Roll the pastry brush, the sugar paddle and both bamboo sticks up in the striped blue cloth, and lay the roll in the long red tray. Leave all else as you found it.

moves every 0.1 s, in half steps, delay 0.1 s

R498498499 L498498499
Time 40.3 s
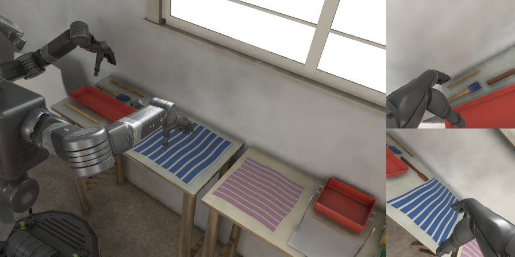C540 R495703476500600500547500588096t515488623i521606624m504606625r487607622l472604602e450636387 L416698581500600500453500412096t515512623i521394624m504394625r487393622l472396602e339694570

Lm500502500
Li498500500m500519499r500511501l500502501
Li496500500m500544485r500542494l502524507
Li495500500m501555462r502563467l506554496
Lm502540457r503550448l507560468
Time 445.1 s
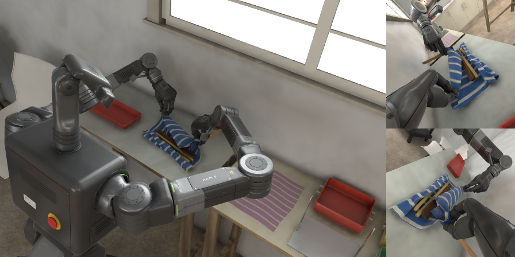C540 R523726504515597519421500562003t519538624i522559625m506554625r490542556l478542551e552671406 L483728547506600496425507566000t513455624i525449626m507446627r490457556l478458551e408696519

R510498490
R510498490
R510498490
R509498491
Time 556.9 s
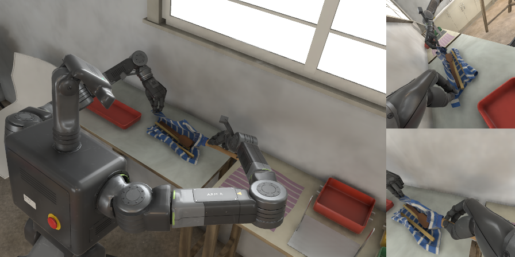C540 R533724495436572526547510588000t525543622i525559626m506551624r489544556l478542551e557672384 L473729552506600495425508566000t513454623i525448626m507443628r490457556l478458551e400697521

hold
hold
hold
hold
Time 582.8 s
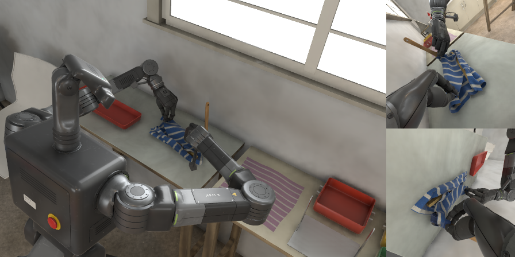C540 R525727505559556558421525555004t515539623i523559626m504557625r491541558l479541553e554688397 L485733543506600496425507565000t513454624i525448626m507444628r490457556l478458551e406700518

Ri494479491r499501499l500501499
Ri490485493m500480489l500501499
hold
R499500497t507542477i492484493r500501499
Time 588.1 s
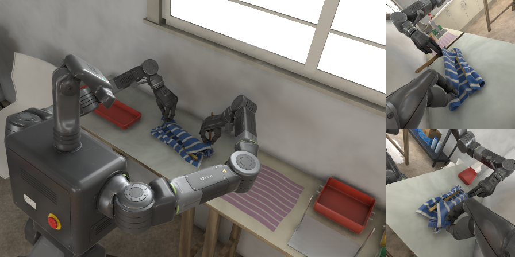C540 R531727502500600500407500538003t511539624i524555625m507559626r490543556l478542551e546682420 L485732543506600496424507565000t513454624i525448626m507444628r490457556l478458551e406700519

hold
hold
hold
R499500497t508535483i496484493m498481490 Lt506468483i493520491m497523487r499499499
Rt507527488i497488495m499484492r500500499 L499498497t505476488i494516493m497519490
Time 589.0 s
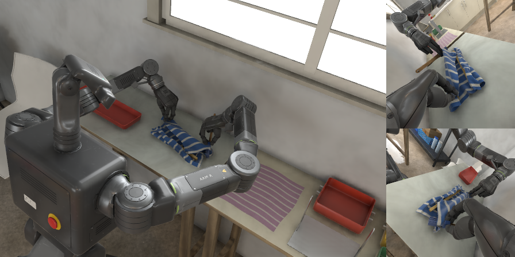C540 R531728502500600499407501538005t513538624i524557625m508558626r490543555l478542551e546682420 L486732543506600496424507565000t512455624i525450626m507445628r490457555l478458551e406700518

R498510499500498500500t503511497i498494498m499493497 Lt504490497i497506498m500510495
R498510499t503511497 L499500497t503491497
R498510499t502510497i499494498m500494497r500500501 L501500498t503492498r500500501
R498512499502500501500 L502500496i498505498l500500501
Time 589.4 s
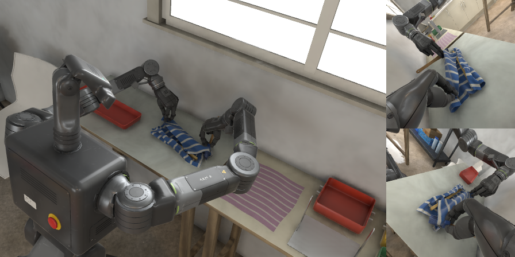C540 R531731502500600499407500537006t513537625i524558626m507558626r490543555l478542551e545684420 L486733543506600496425507566000t512456624i525450626m507445628r490457555l478458551e407700518

R498512499t502510497l500499501 L502498496t503492498m499509495
R498514499i499495499r500500501 L502498496r500501501l501501501
R500512500t502509498m499495498 Lt503493497r500501501l501501501
R498512499r500499501l501500501 L499498497m499509496
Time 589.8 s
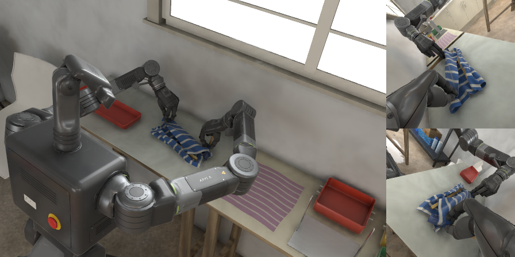C540 R531733502499600500407499537006t513537625i524558626m507558626r490543557l478541552e545685420 L487733542506600496425507566000t512457625i525451625m507445628r490457557l478458552e407700518

R498512499 L499500497t503492498r500500501
R498512499 L502500496
R498516499r499500501l500500501 Ll500500501
R498518499m500495498 L504498497
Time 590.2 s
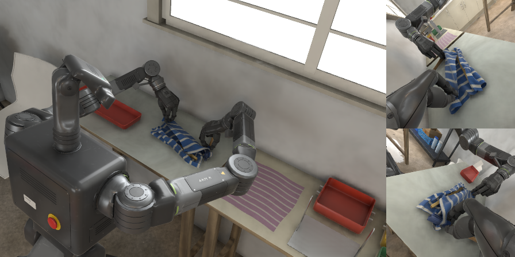C540 R531734503499600500407499537006t513536625i524557626m506557626r490542558l479541552e545686421 L487733542506600496425507566000t512458625i524452625m507446628r490458558l478459552e408700518

R498520499
R498498499 L498498499
Ll501500500
hold
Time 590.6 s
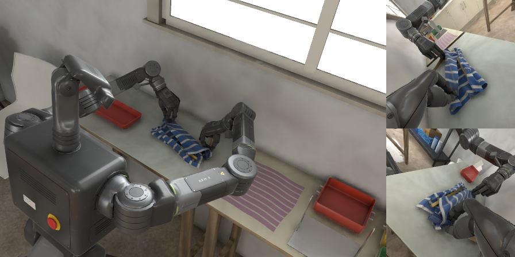C540 R531735503499600500407499537006t513536625i524557626m507557626r490542559l478541553e544686421 L487733542506600496425507566000t512458625i525451625m507446628r490458558l478459553e408700518

hold
hold
hold
Rt502510497
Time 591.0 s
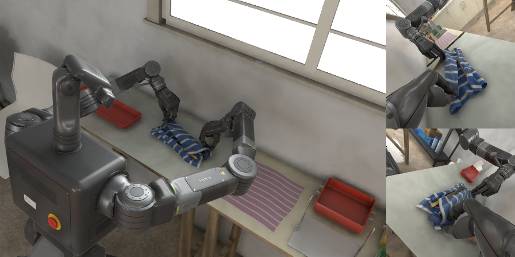C540 R531735503499600500407499537006t513536625i524557626m507557626r490542559l478541553e544686421 L487733542506600496425507566000t512458625i525451625m507446628r490458558l479459553e408700518

Rt502505498i499499499m499499499r500500502l500500501
R499502497t502498498i500504499m499504499r500499505
R499506497t502495499i500506499m500506499r500500504l501498504
R497508496t501494500i500505500m500506500r500501503
R497510496i500504500m500503500r500500502l501499503
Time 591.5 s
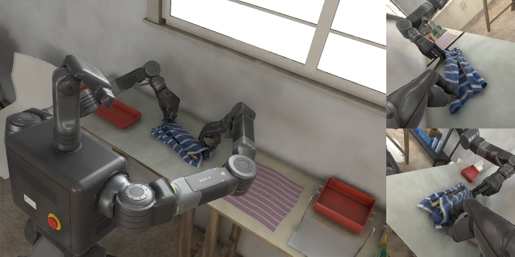C540 R531736503499600500407499537014t515533624i524562625m506562625r490541563l479540556e544687421 L487733542506600496425507566000t512458625i525451625m507446628r490458558l479459553e408700518

R497510496t500498500l500500502
R499508497i500501500l500500502
Rr500499501
Ri500499500
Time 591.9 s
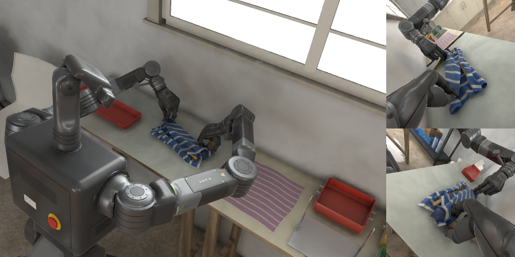C540 R531738502499600500407499537019t515530624i524564625m506564625r490541565l479539559e544688421 L487733542506600496425507566000t512458625i525451625m507446628r490458558l479459553e408700518

Rr500499501
hold
hold
Rt500504500i500496500m500496500 Lt504482494i497508497m498513493r500501501l500501501
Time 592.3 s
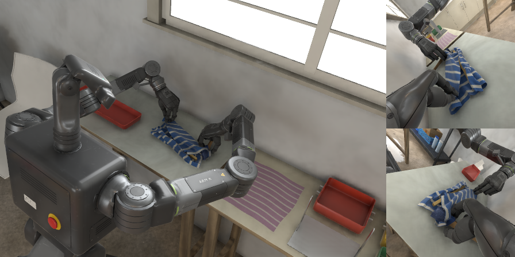C540 R531738502499600500407499537019t515530624i524563625m506564625r490540566l479539559e544688421 L487733542506600496425507566000t512458625i525451625m507446628r490458558l479459553e408700518

Lt506469485i494515493m498519488
Rt500504500i500496500m500496500 Lt509458475i492520489m497525483r500500499l500500499
Rt500504500i500495500m500495500 Li492519490r500499498
Rt500504500i500495500m500495500
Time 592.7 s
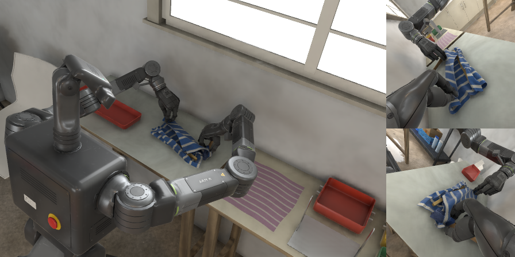C540 R531738502499600500407499537011t515534624i524560625m506560625r490540566l479539559e544688421 L487733542506600496425507566000t512456624i524453624m506445628r490458558l478460553e408700518

Rt500504500i500501500m500501500 Lr500499498l500499499
Rt501508497i499495498m500496498 Ll500499499
Rt502524490i497487495m499488494r500501498l500500498 Ll500499499
Rt505536481i496479491m499480490r500500497
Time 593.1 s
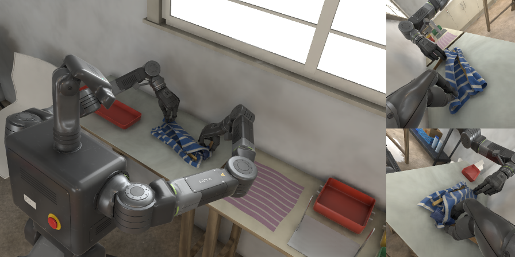C540 R531738502499600500407499537007t515537624i524559625m506558625r490540566l479539559e544688421 L487733542506600496425507566000t512456624i524453625m507446628r490457556l478458552e408700518

Rt505538478i496478490m498480489l501500497
Rr500500497
Rr500500497l501501498
Rl500500498
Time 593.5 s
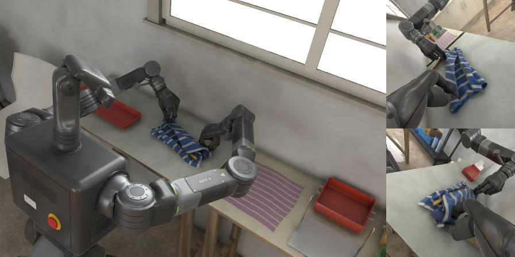C540 R531738502499600500407500537004t516538624i522558625m508556625r490540562l479539556e544688421 L487733542506600496425507566000t512456624i524453625m507446628r490457556l478458551e408700518

Rr500501497l500500498
hold
Rt504538478i497478490r500501497l500501498
hold
hold
